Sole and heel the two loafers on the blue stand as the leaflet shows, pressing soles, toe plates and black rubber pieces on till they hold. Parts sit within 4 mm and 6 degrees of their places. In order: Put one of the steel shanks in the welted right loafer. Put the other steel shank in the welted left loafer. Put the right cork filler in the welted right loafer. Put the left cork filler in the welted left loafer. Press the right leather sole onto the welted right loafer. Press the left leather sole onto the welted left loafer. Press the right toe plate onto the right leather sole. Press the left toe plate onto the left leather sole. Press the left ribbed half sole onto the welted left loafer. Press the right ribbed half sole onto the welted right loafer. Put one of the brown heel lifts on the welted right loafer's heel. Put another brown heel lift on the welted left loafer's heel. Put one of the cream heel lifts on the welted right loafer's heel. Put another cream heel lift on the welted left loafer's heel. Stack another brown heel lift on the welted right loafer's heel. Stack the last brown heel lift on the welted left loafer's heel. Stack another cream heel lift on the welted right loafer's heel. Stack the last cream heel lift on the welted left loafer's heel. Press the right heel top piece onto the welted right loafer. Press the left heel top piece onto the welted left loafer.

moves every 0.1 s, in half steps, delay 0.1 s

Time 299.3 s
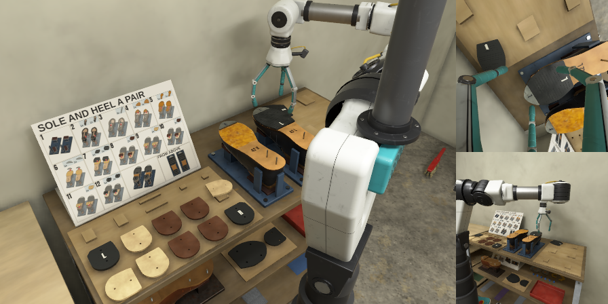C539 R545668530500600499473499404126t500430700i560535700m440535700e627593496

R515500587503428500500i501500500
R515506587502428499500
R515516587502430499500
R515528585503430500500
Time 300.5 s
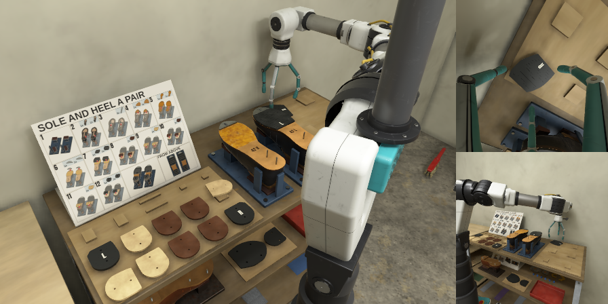C539 R550687564500600499563499423127t500430700i561535700m439535700e614608501

hold
hold
hold
R500518497
R500540497
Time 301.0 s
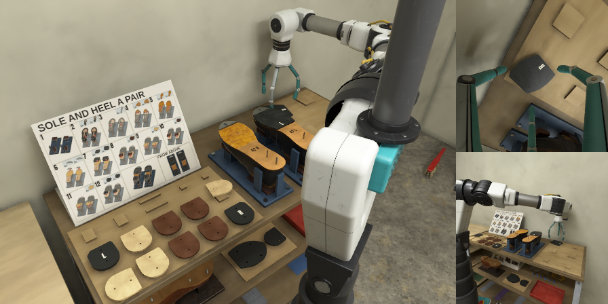C539 R550688565500600500564500423127t500430700i561535700m439535700e614607501

R500558497
R499562498
R500552497
R500540497
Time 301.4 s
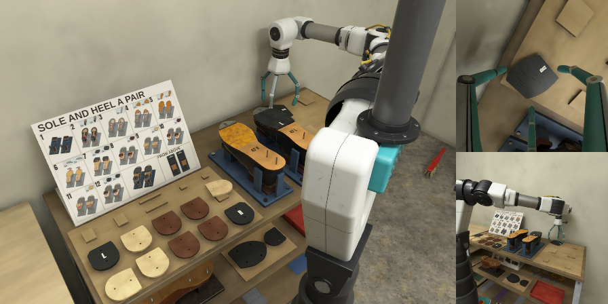C539 R550696565500600499563500423127t500430700i561535700m439535700e613610501

R500524497
hold
hold
hold
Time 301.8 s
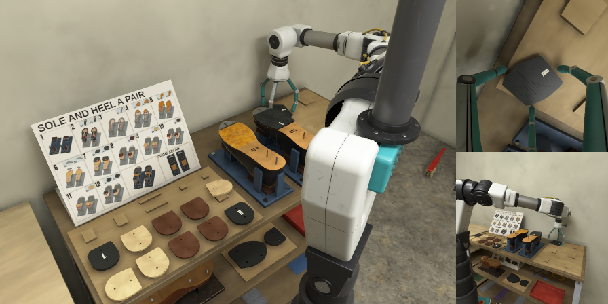C539 R550702565500600500563500423127t500430700i561535700m439535700e612613501

hold
Rt500504500i496498500m503498500
hold
Rt500504500i496498500m503498500
Rt500504500i496497500m504498500
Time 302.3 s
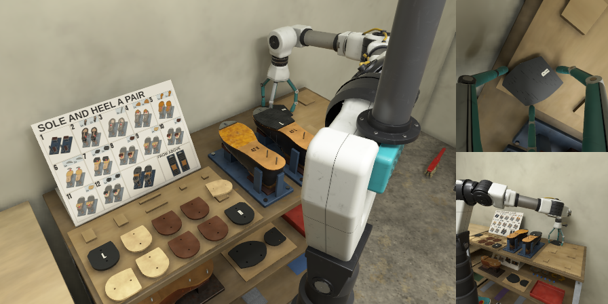C539 R550702565500600500563500423120t500434700i557533700m442533700e612613501

Rt500504500i496497500
Rt500504500i496497500m504498500
Rt500504500i496498500m504498500
Rt500504500i499500500
Rt500502500i496498500
Rt500509500i487493500m512493500
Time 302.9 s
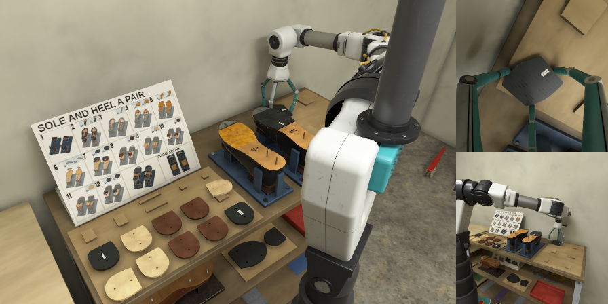C539 R550702565500600500563500423109t500440700i552530699m446531700e612613501

Rt500515499i478487499m521488499
Rt500518499i477487499m523486499
Rm524486498
Rt500516499
R499492496m524485498
R498472491500502500500m523485499
R495444484500506500500
R488412471500516500500
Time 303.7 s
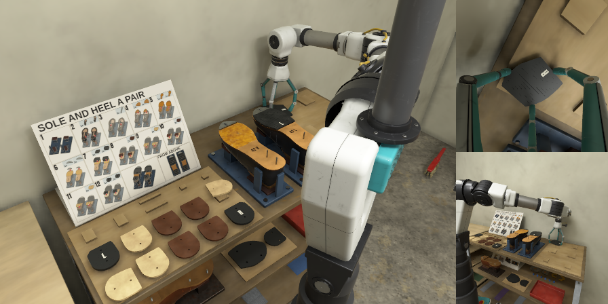C539 R550700564500600500563500422107t500441699i551529700m447532700e613611501

R478392456500530500500
R473382443499542498500i478489499m523484499
R466382430499550498500
R459394415499556498500
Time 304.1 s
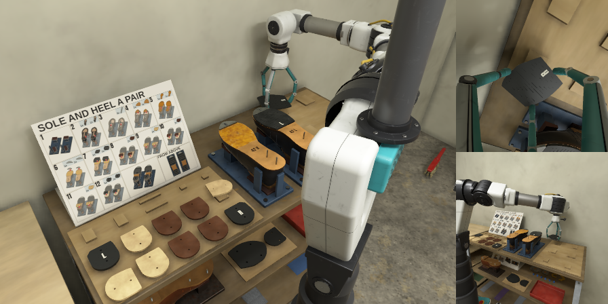C539 R547685558500600500551500414107t500441699i551529700m447531700e616606501

R451410401497560500500m522485499
R444436386496562498500
R439456380496564498500
R436476372498564497500
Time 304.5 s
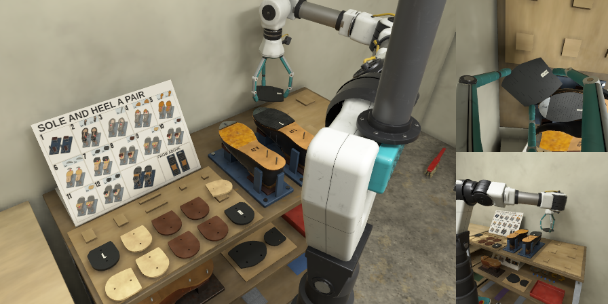C539 R539669543500600499518499402107t500441699i550529700m446531700e617603500

R437486371498566497500
R436494370498564497500e465522510
R436498370498562497500
R437500374498556497500
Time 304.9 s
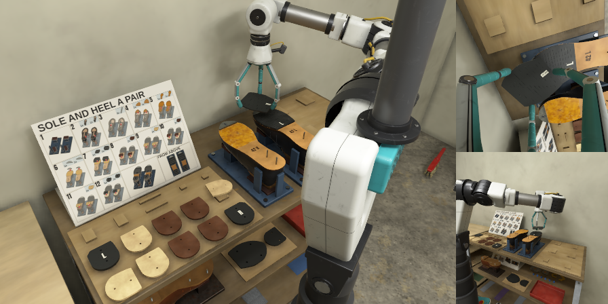C539 R526666518502600498475499403107t500441699i550529700m446531700e610607502

R439502380499550498500i481490499m523485499
R446504392499542498500
R453506405499534498500
R465512426499522498500
